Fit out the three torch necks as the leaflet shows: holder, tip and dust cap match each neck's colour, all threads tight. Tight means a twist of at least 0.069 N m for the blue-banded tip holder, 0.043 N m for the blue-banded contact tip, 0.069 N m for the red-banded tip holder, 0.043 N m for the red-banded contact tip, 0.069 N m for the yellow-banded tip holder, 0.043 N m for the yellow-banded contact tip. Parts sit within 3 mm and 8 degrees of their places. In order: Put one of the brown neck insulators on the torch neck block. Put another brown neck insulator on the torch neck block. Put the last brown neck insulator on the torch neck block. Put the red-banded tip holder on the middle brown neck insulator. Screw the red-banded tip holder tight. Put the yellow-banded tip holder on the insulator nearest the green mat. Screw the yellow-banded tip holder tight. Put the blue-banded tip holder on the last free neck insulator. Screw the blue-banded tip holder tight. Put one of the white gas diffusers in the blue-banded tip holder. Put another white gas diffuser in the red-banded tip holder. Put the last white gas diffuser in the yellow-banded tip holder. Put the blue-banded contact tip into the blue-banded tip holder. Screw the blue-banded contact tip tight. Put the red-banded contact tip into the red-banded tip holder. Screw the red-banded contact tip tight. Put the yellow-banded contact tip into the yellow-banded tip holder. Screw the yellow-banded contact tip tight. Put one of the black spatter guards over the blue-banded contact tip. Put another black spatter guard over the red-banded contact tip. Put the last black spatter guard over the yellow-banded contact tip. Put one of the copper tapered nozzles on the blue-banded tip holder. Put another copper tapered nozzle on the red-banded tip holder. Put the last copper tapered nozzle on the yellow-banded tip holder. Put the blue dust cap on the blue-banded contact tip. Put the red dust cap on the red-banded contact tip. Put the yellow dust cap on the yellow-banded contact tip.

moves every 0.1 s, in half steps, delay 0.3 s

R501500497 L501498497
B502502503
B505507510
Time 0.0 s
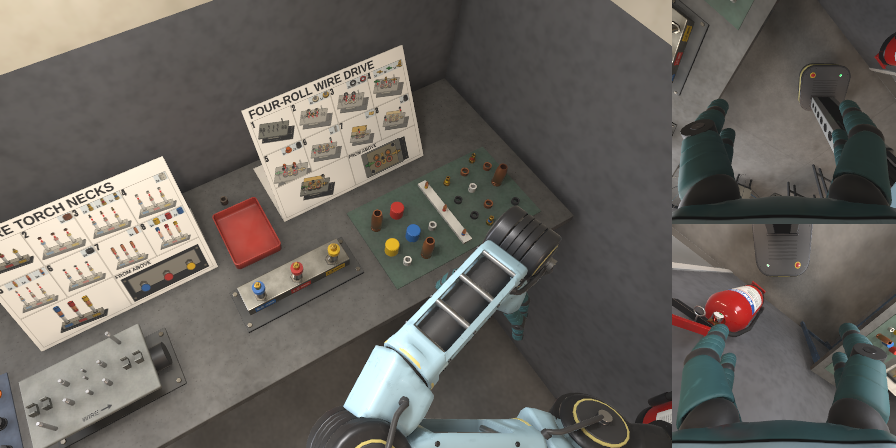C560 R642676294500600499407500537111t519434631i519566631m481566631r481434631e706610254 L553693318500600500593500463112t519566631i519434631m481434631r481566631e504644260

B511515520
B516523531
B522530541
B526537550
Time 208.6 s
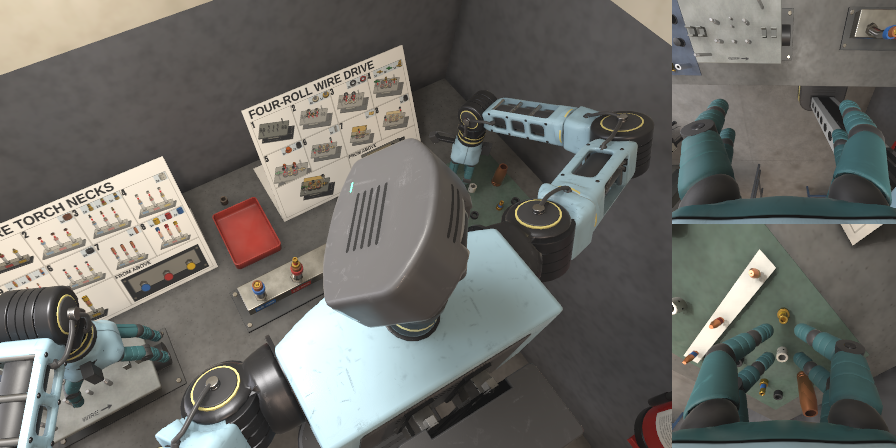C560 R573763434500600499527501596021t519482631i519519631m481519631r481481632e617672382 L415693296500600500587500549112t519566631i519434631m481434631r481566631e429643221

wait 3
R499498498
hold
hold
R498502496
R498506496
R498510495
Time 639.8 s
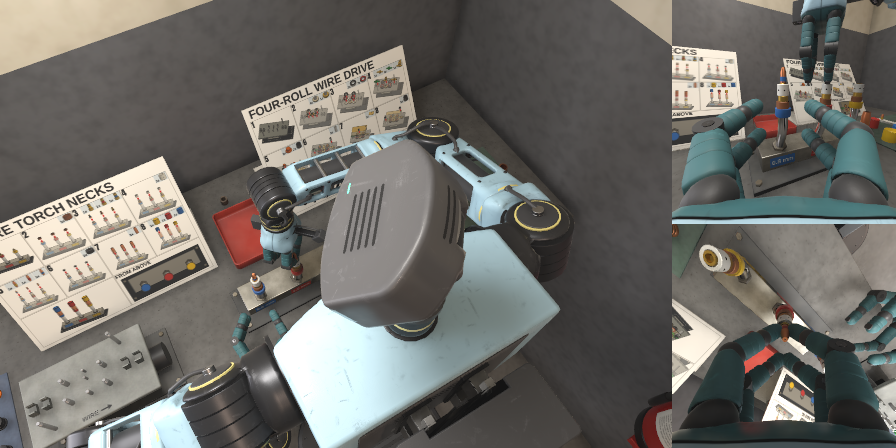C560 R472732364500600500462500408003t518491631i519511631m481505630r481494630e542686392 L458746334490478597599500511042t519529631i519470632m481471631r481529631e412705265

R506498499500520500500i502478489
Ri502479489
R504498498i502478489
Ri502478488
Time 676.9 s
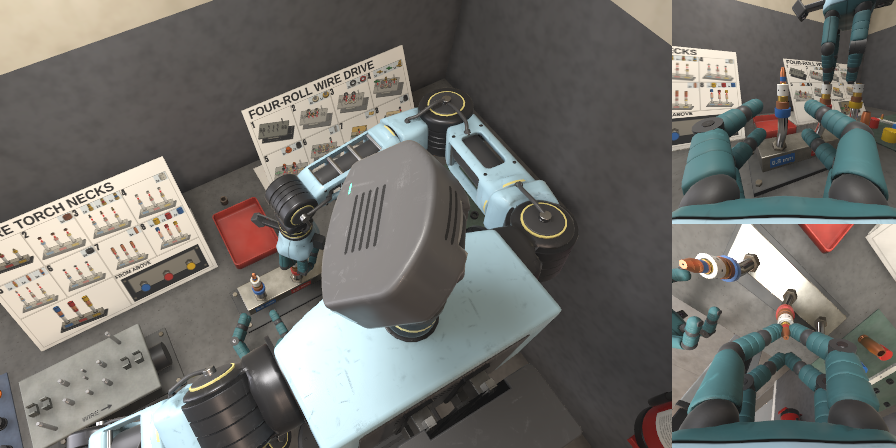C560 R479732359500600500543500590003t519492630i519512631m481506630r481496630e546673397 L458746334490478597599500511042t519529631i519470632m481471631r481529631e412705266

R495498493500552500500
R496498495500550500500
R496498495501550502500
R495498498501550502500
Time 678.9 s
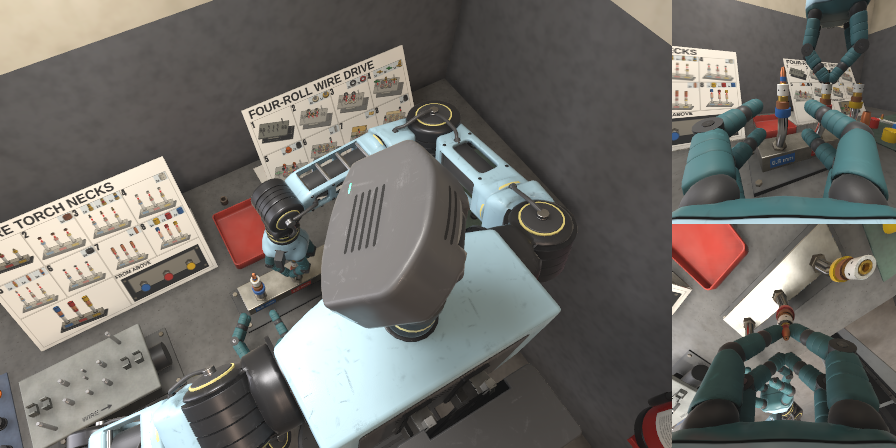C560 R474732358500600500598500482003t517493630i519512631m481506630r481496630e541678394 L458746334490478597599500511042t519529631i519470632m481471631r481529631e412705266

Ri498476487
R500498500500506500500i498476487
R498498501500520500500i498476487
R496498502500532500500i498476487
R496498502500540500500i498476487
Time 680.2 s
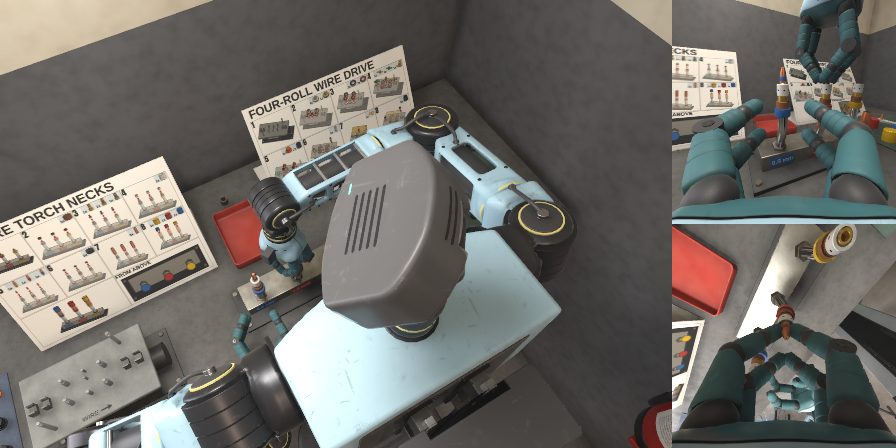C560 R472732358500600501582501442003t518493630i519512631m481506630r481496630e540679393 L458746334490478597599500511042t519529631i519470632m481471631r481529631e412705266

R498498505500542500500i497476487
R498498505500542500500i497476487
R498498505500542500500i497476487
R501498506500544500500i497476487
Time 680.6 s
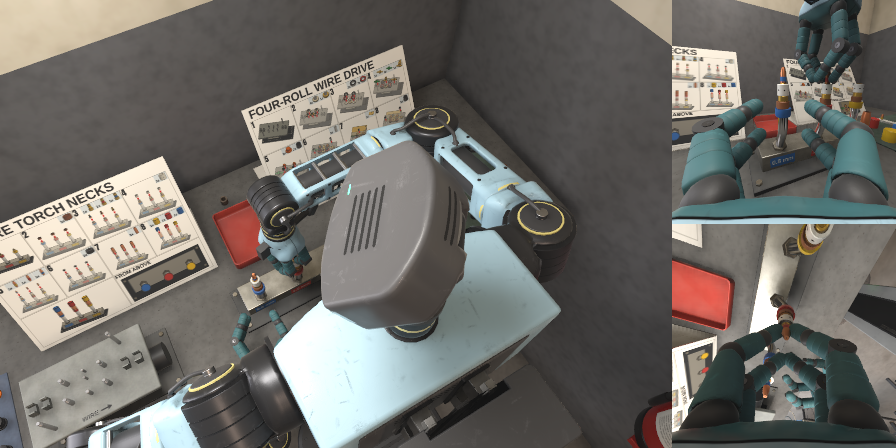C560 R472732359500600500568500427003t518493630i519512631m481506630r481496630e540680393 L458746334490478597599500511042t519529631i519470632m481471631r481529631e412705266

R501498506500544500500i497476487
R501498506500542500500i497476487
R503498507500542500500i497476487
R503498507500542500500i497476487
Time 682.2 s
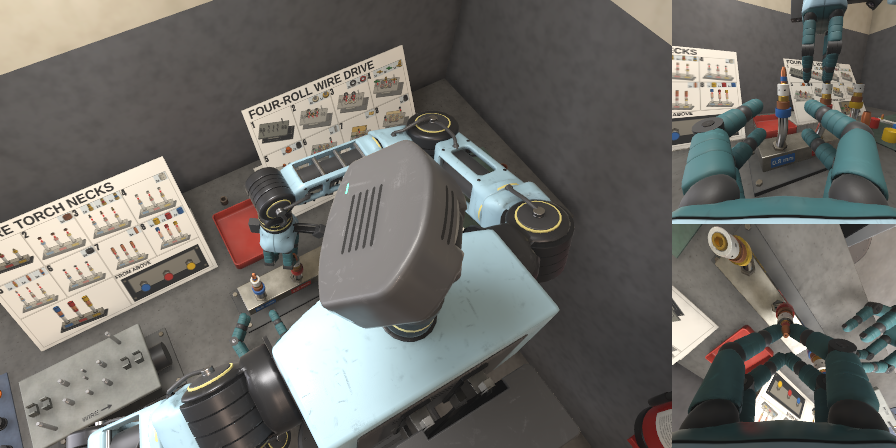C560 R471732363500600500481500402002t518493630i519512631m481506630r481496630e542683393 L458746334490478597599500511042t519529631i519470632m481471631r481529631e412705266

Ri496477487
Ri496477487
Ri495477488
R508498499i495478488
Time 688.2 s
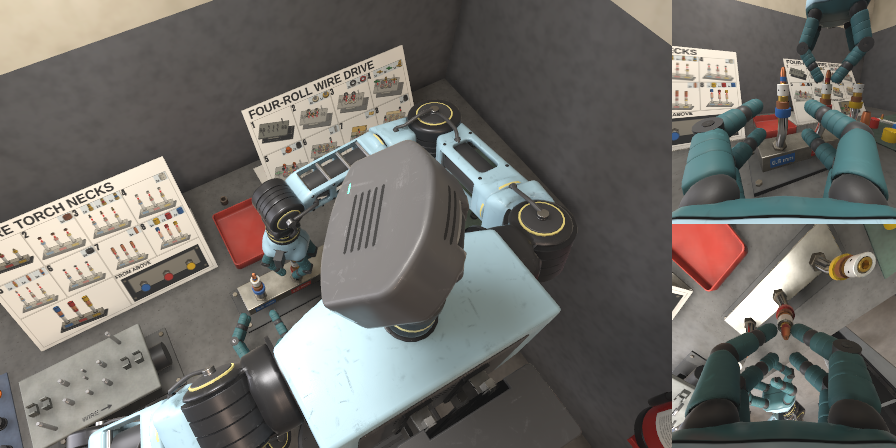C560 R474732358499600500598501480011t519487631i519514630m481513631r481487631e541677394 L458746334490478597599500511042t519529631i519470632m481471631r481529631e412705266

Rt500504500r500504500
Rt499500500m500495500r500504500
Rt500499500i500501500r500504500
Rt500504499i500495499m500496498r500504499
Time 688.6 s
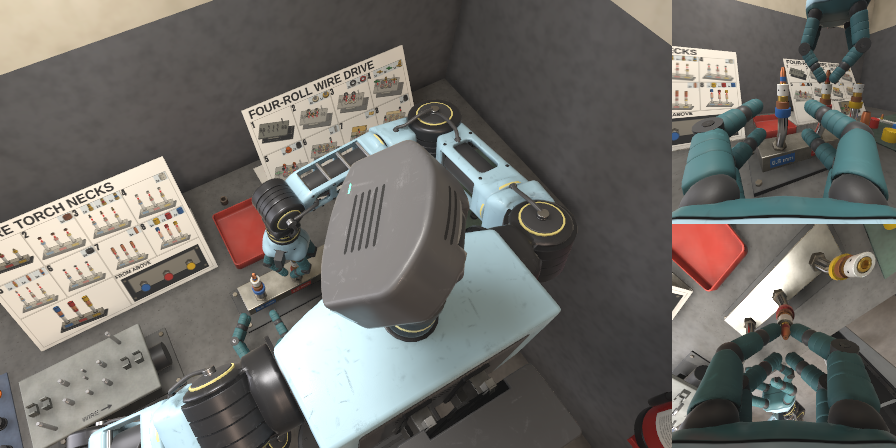C560 R474732358499600500598501480007t519491631i519515631m481508631r481491631e541677394 L458746334490478597599500511042t519529631i519470632m481471631r481529631e412705266

Rt500511496i500486495m500487493r500513494
Rt500516492i500477489m500478487r500521487
Rt500517491i500476488m500477486r500523486
Rm500477486r500523486
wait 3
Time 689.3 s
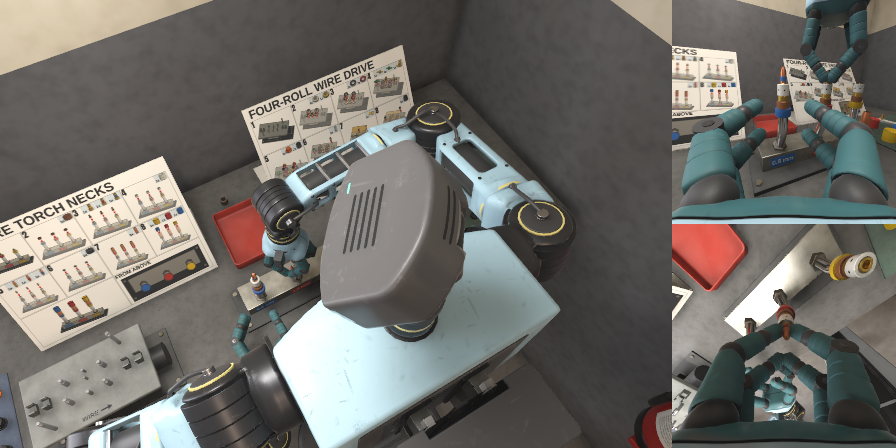C560 R474732358499600500598501480003t519493630i519512630m481505630r481495630e541677394 L458746334490478597599500511042t519529631i519470632m481471631r481529631e412705266

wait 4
R502498499501506502500
R501498502501520502500
R499496503500532500500
R499496503500540500500
R497498503500544500500
R497498503500544500500
R497498503500544500500
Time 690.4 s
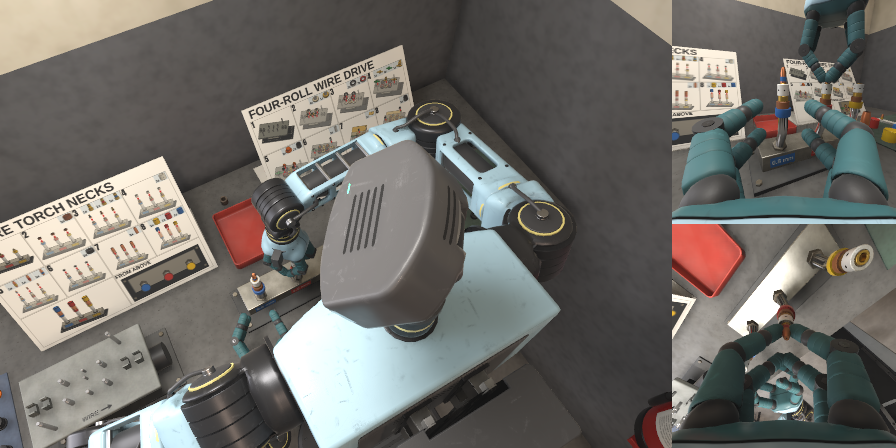C560 R473732358499600500594501467003t518493630i519512630m481505630r481495630e541678394 L458746334490478597599500511042t519529631i519470632m481471631r481529631e412705266

R499498503500544500500
R499498503500544500500
R500498504500544500500
R500498504500544500500
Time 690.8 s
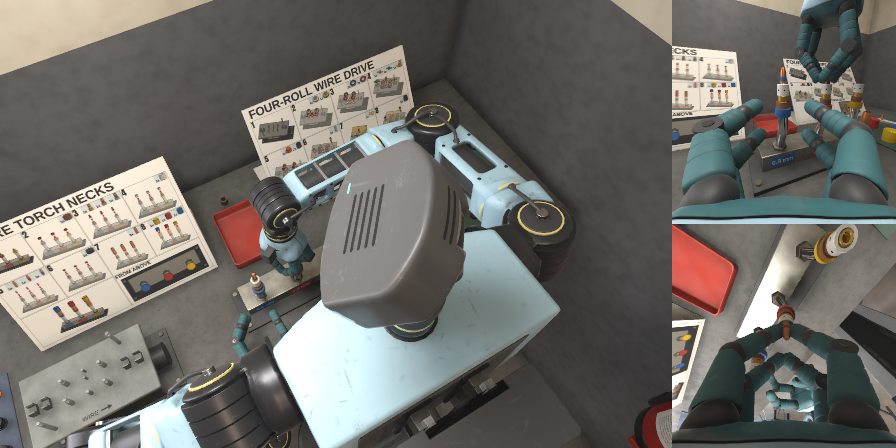C560 R472732359499600500582501443003t518493630i519513630m481505630r481495630e541678394 L458746334490478597599500511042t519529631i519470632m481471631r481529631e412705266

R500498504500544500500
R500498504500540500500
R501498502500530500500
R504498498500488500500
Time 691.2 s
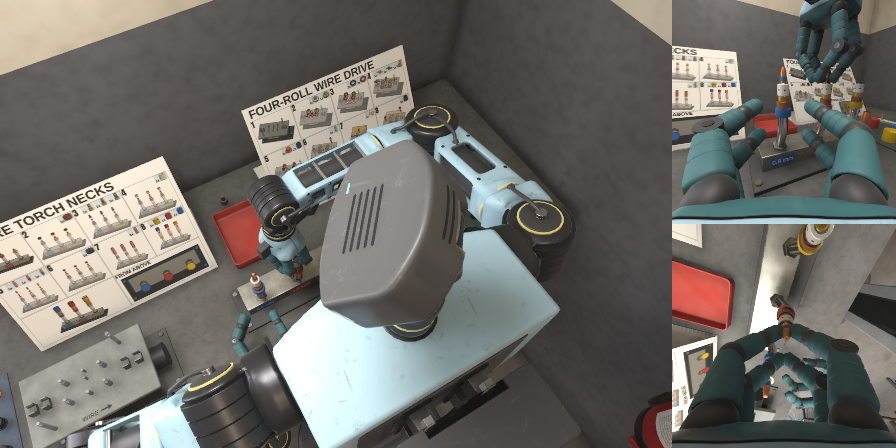C560 R472732360500600500566500425003t517493630i519512630m481505630r481495630e541679393 L458746334490478597599500511042t519529631i519470632m481471631r481529631e412705266

R505498496i499476487
hold
hold
Ri499476487
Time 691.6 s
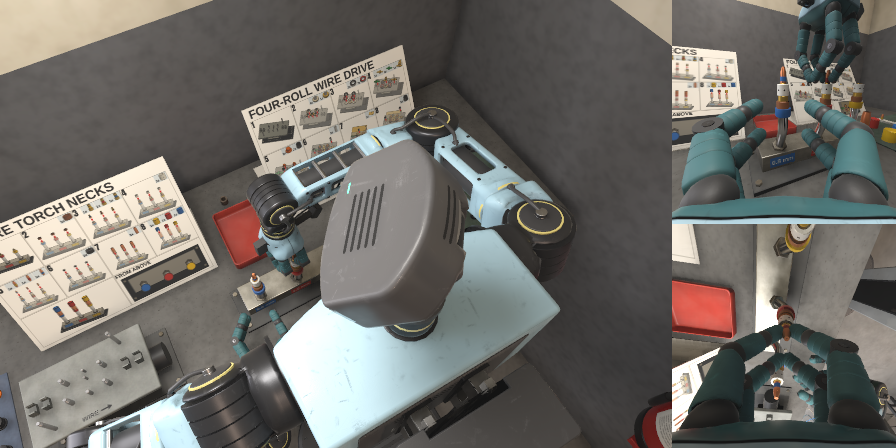C560 R472732360500600500565500424003t517493630i519512630m481505630r481495630e541679393 L458746334490478597599500511042t519529631i519470632m481471631r481529631e412705266

Rt502520489i499470482m500472480r500528481
Rt502521488i499469481m500470479r500529480
Ri499469480r500530479
Rt501521488i498468480m500470479
R504500500500504500500i498468480
R503500501500512500500i498469480
R502500504500520500500i498469480
R502500504500524500500i498469480
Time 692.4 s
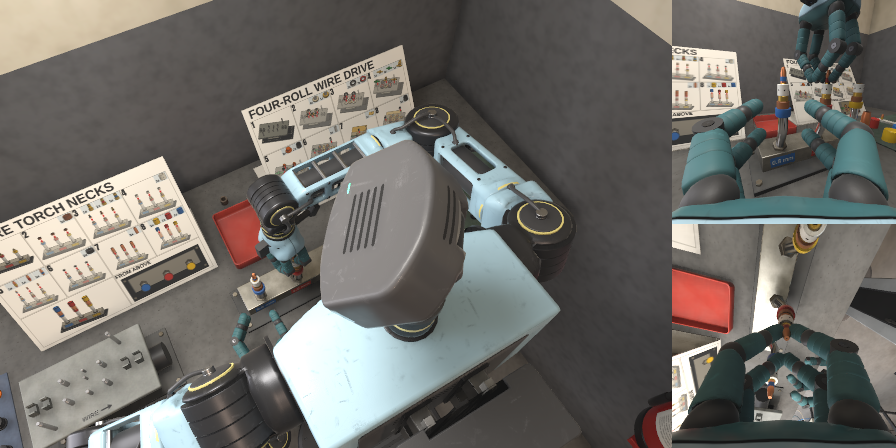C560 R472732359500600500568500426002t518493630i519512630m481504630r481495630e541679393 L458746334490478597599500511042t519529631i519470632m481471631r481529631e412705266

R502500504500526500500i498469480
R502500504500526500500i498469480
R502500504500522500500i498469481
Ri498469480
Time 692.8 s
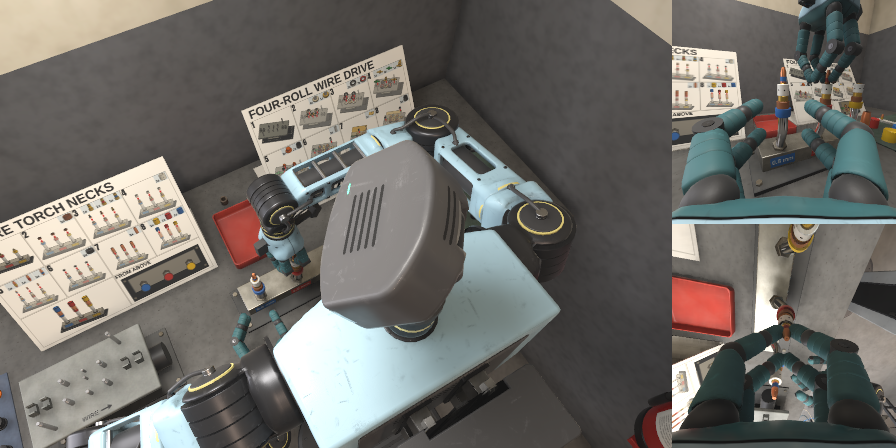C560 R472732360500600500559500419002t517493630i519512630m481504630r481495630e541679393 L458746334490478597599500511042t519529631i519470632m481471631r481529631e412705266

Ri498469480
Ri498469480
Ri498469480
Ri498469480
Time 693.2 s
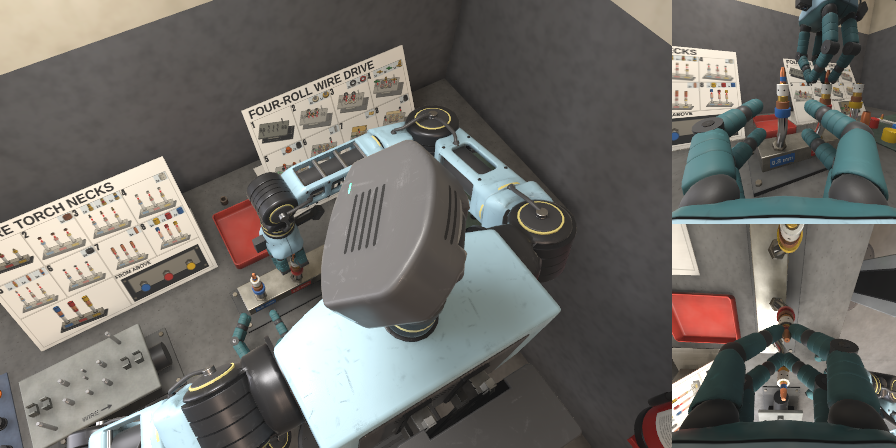C560 R472732361500600500551500414002t518494630i519512630m481504630r481495630e541680393 L458746334490478597599500511042t519529631i519470632m481471631r481529631e412705266

Ri498469480
Ri497469480
Ri497469480
Ri497469480
Ri497469480
Ri497469480
Ri497469480
Ri497469480
Ri497469480
Ri497469480
Rt501517491i498472484m500474483r500526483
Rt500507497i499488495m500488494r500512494
Rt500499500i500501500m500501500r500499500
Rt500497500i500503500m500503500r500497500
Rt500495500i500504500m500504500r500496500
Rt500491500i500508500m500510500r500491500
Rt500492500i500509500
R504498498i500504500m500508500r500493500
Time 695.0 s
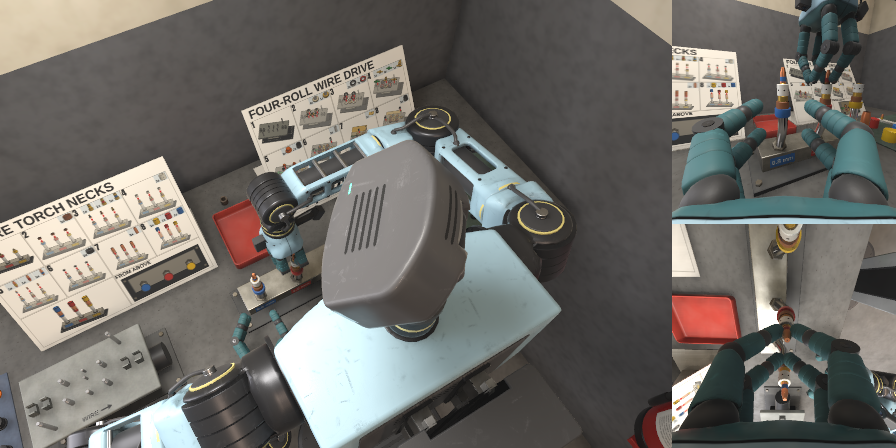C560 R471732361500600500551500414009t518490630i519516631m481507630r481492631e541680393 L458746334490478597599500511042t519529631i519470632m481471631r481529631e412705266

Ri500498500
Ri500495500
Rt500500501m500501501
hold
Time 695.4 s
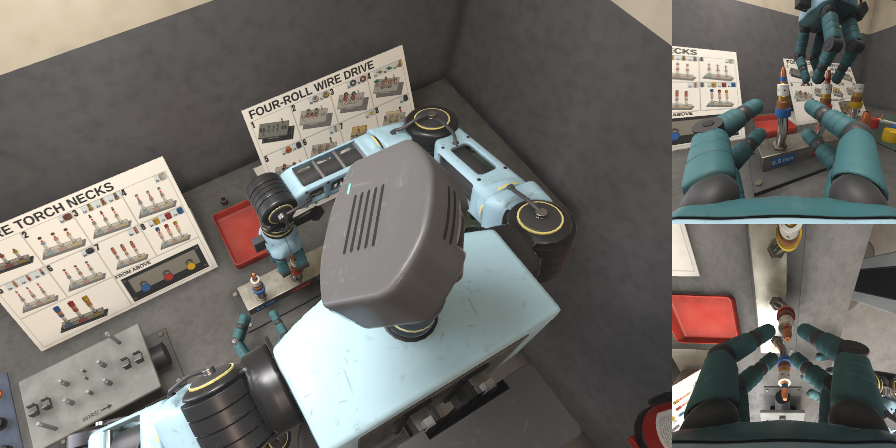C560 R471732360500600500551500414022t518483630i519522631m481516631r481484631e541680393 L458746334490478597599500511042t519529631i519470632m481471631r481529631e412705266

hold
hold
hold
R502494499
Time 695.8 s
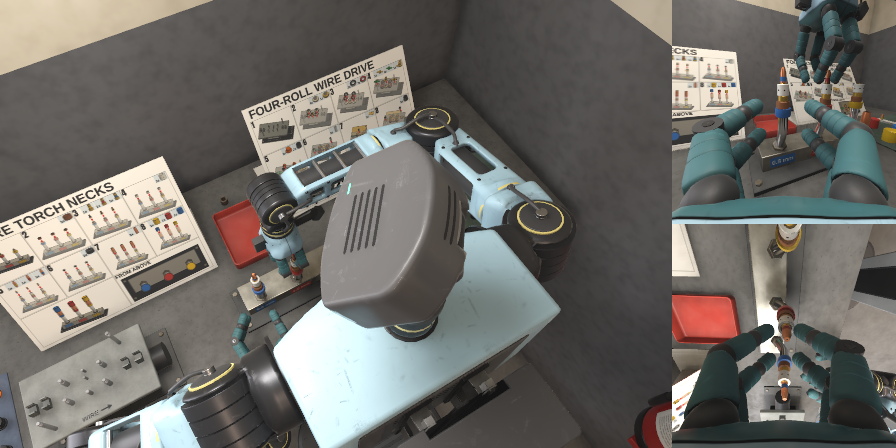C560 R471732360500600500551500414018t518483631i519517631m481517631r481483631e541680393 L458746334490478597599500511042t519529631i519470632m481471631r481529631e412705266

R502486499
R501474497
R504464498
R507450501
R514442507501498502500
R531446521500484500500
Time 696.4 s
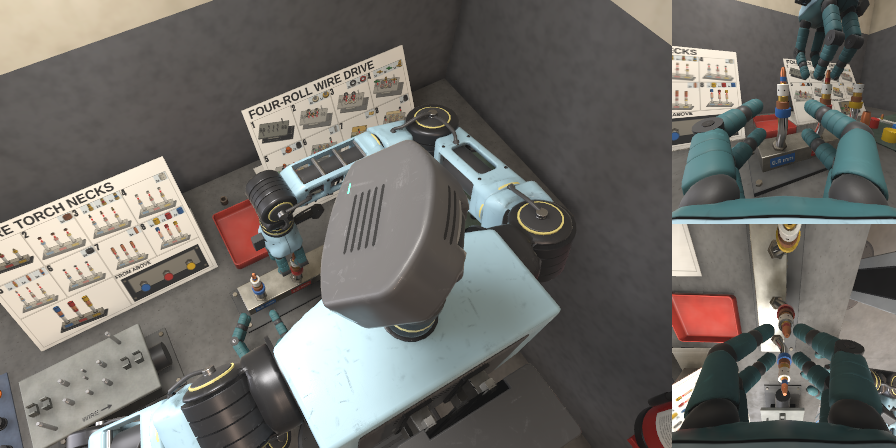C560 R471728360500600500551500414018t518483631i519517631m481517631r481483631e540678393 L458746334490478597599500511042t519529631i519470632m481471631r481529631e412705266

R549456537500468500500
R565474548500456500500
R572486554500450500500
R574494555500448500500
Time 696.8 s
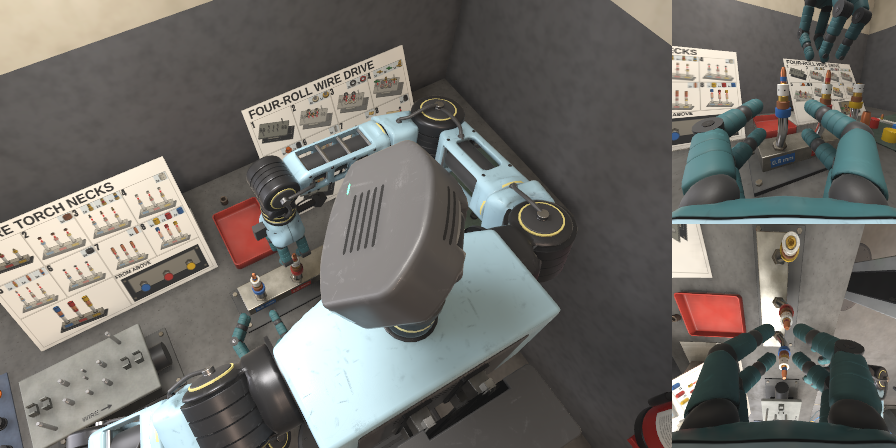C560 R475721363499600500557500417018t518483631i519517631m481517631r481483631e544675396 L458746334490478597599500511042t519529631i519470632m481471631r481529631e412705266

R573496555502446499500
R573498555502448499500
R571500556501448497500
R573502557501448497500
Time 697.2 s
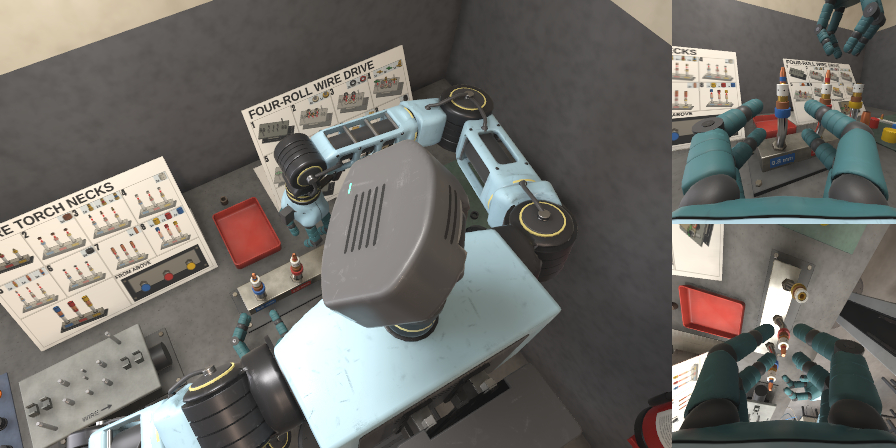C560 R487719373499600500580501440018t518483631i519517631m481517631r481483631e557673400 L458746334490478597599500511042t519529631i519470632m481471631r481529631e412705266

R573504557499448498500
R575510556500448500500
R573516555500448500500
R571522556502448499500
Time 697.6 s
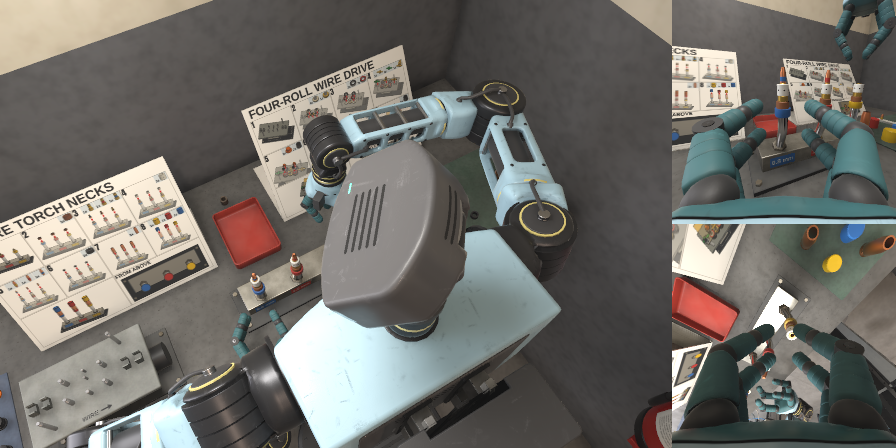C560 R499719382499600500594501465018t518483631i519517631m481517631r481483631e571673401 L458746334490478597599500511042t519529631i519470632m481471631r481529631e412705266

R568528555502448499500
R567532553502448499500
R567534553502448499500
R566534552502448499500
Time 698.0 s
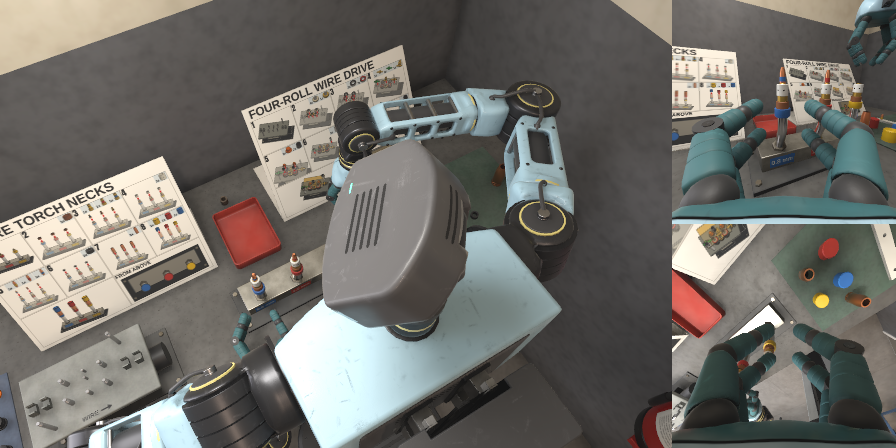C560 R510723392499600500600501493018t518483631i519517631m481517631r481483631e585673399 L458746334490478597599500511042t519529631i519470632m481471631r481529631e412705266

R567532549502448499500
R566532550500448500500
R566530552500448500500
R567530553502446499500
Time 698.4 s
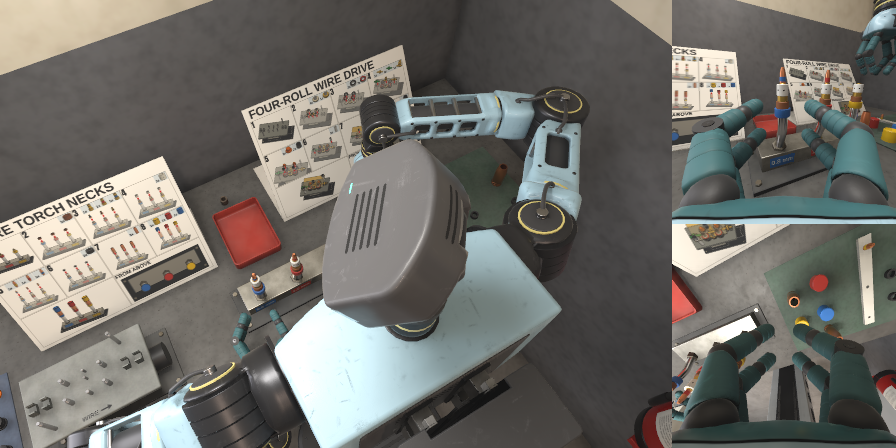C560 R519728399499600500598501519018t518483631i519517631m481517631r481483631e596673396 L458746334490478597599500511042t519529631i519470632m481471631r481529631e412705266

R567530553502446499500
R567532553502448499500
R567532553500448500500
R567532553502448499500
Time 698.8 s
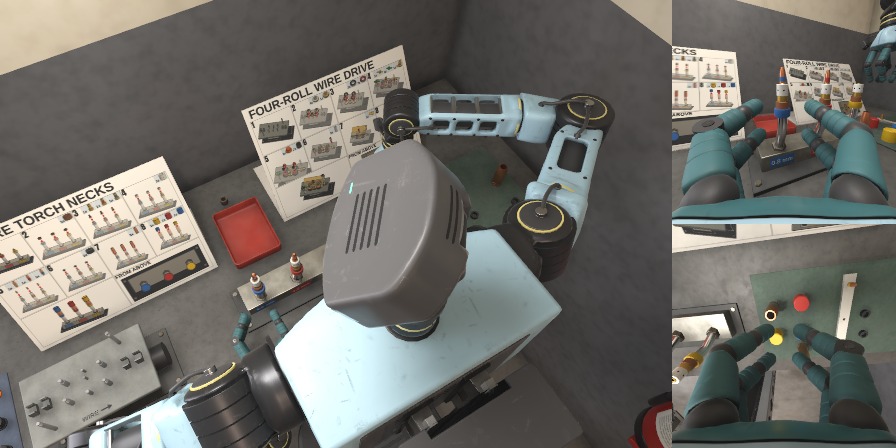C560 R530733408499600500588501547018t518483631i519517631m481517631r481483631e605673391 L458746334490478597599500511042t519529631i519470632m481471631r481529631e412705266

R566534552502448499500
R568532551502448499500
R568532551502448499500
R568530551501448502500
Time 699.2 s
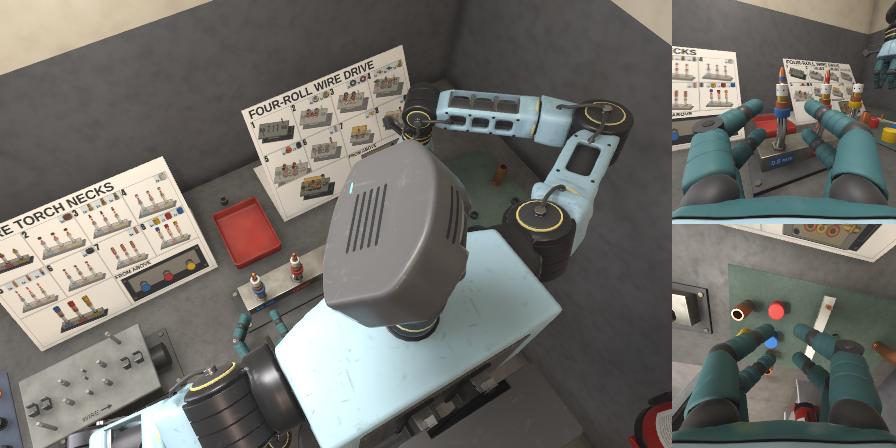C560 R540739416499600499571501570018t518483631i519517631m481517631r481483631e611672387 L458746334490478597599500511042t519529631i519470632m481471631r481529631e412705266

R567534549500448500500
R561544545502448499500
R549556537502450499500
R533566525502462499500
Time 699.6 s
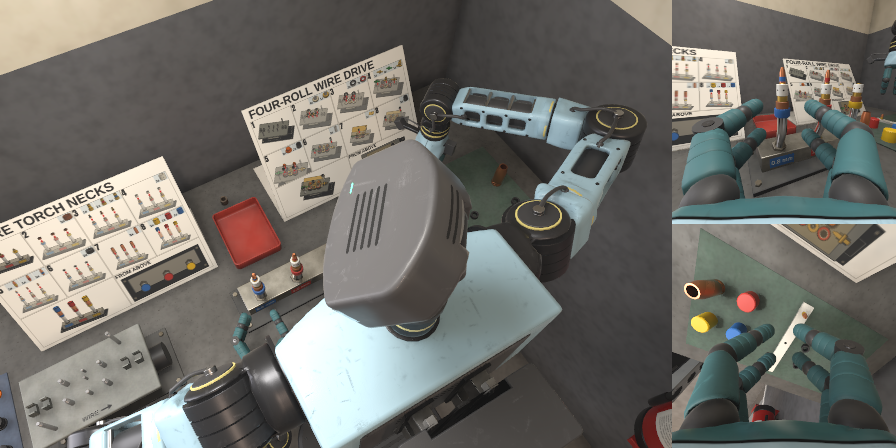C560 R553745426499600499545501589018t518483631i519517631m481517631r481483631e614672384 L458746334490478597599500511042t519529631i519470632m481471631r481529631e412705266

R519568513
R509564505
R504554500
R499542498
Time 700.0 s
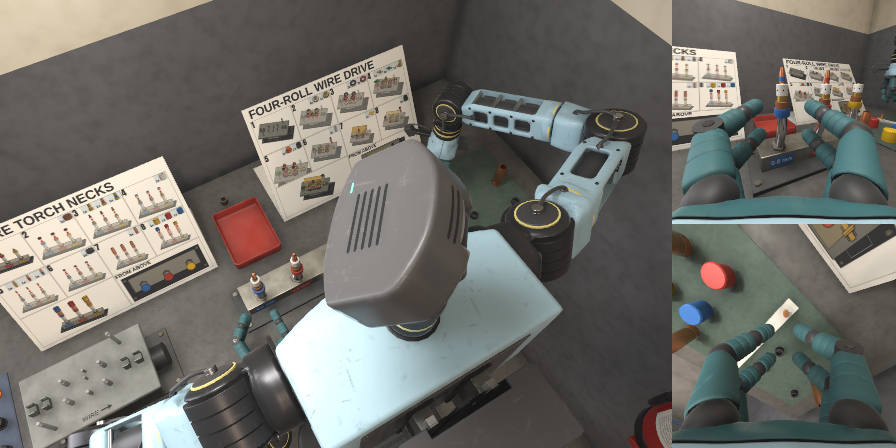C560 R558754430499600499527501596018t518483631i519517631m481517631r481483631e614674384 L458746334490478597599500511042t519529631i519470632m481471631r481529631e412705266

R501530497e492504506
hold
hold
R499500498
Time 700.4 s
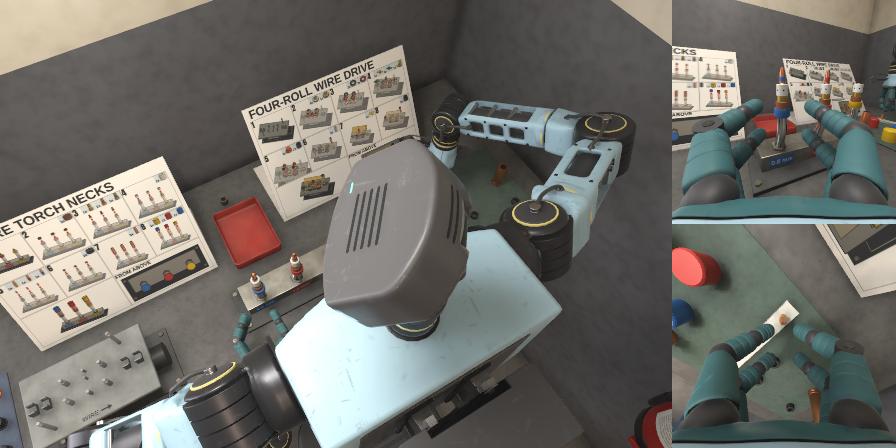C560 R558762430500600499526501597018t518483631i519517631m481517631r481483631e612676385 L458746334490478597599500511042t519529631i519470632m481471631r481529631e412705266

hold
hold
hold
hold
R497500497
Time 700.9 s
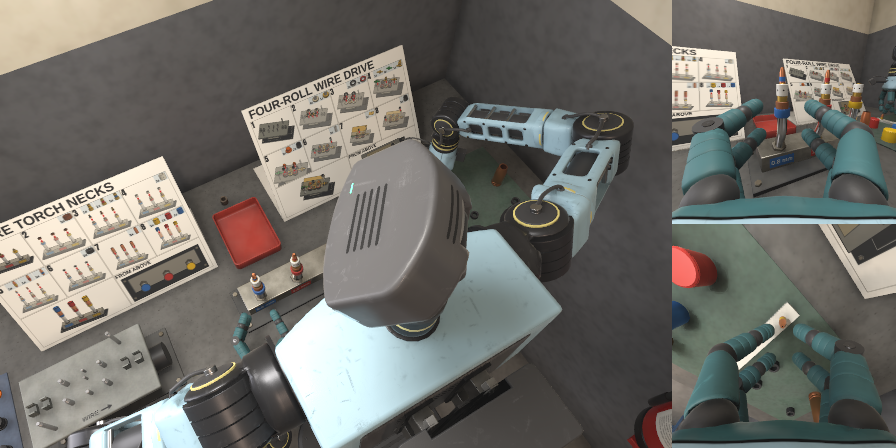C560 R558763431500600500526500597018t518483631i519517631m481517631r481483631e612676386 L458746334490478597599500511042t519529631i519470632m481471631r481529631e412705266

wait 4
R501500497
R501504497
R501508497
R500512496
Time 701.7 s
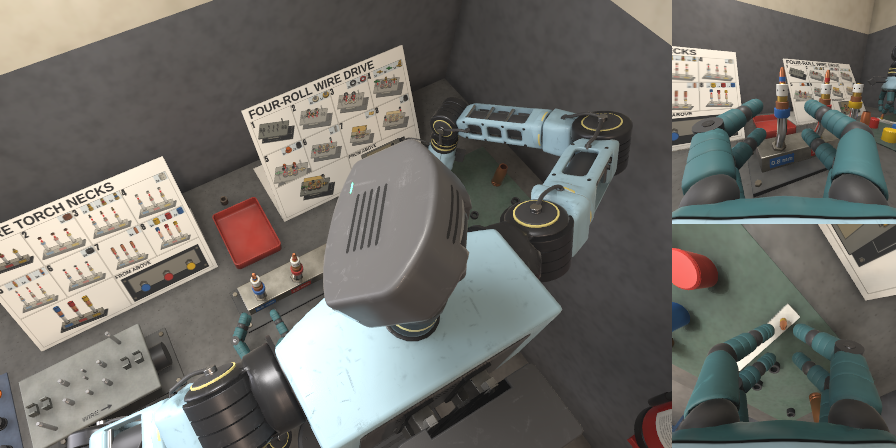C560 R558763430500600500526500597018t518483631i519517631m481517631r481483631e612676386 L458746334490478597599500511042t519529631i519470632m481471631r481529631e412705266

R500514496
R501514497
R501514497
R501514497
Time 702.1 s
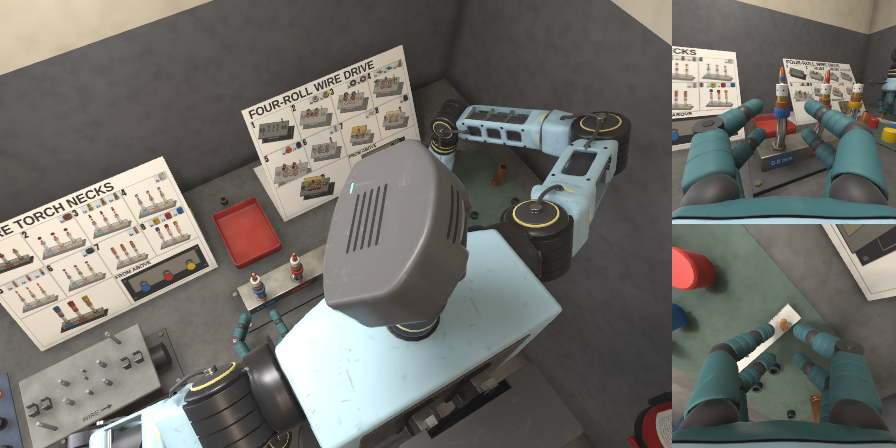C560 R558765430500600500526501597018t518483631i519517631m481517631r481483631e611677386 L458746334490478597599500511042t519529631i519470632m481471631r481529631e412705266

R501514497
R501512497
R501510497
R499508498
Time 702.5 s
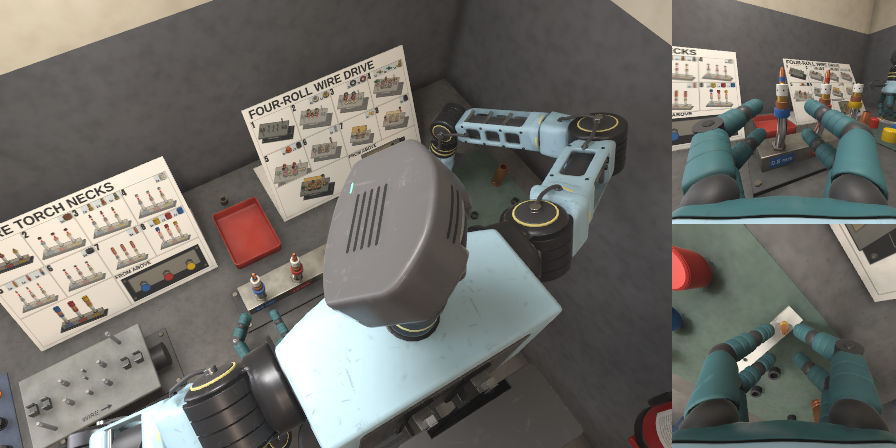C560 R558768430500600500526501596018t518483631i519517631m481517631r481483631e611678386 L458746334490478597599500511042t519529631i519470632m481471631r481529631e412705266

R499506498
hold
hold
hold
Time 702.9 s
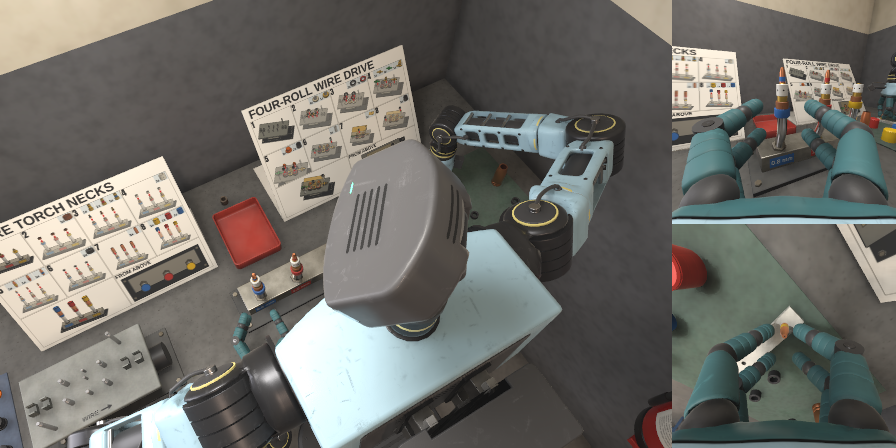C560 R558769430500600500526501597018t518483631i519517631m481517631r481483631e610678386 L458746334490478597599500511042t519529631i519470632m481471631r481529631e412705266

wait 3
R502498499
hold
hold
R501500497
hold
hold
R501498497
hold
R501498497
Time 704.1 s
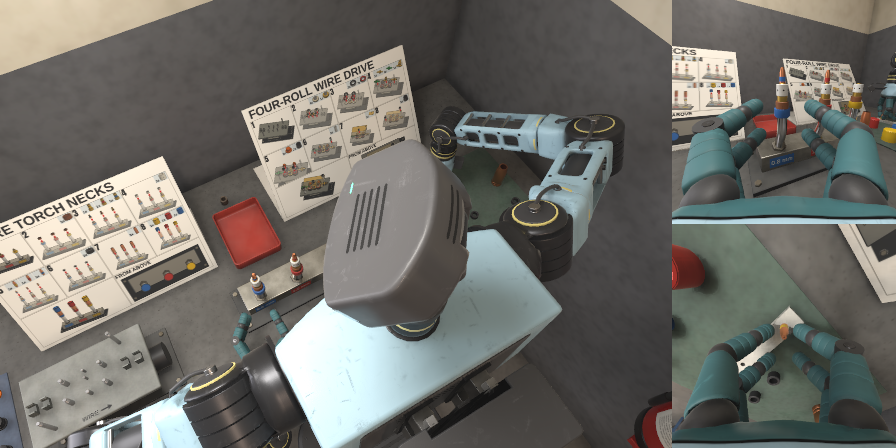C560 R558769430500600500526500597018t518483631i519517631m481517631r481483631e610678386 L458746334490478597599500511042t519529631i519470632m481471631r481529631e412705266

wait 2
Rt500506500i500496501m500494500r500504501
hold
Rt500506499i500496500m500494499r500504500
Rt500506500i500495500m500494500r500505500
Rt500506500i500494500m500494500r500506500
Rt500501500i500499500
Rt500499499m500495500r500505500
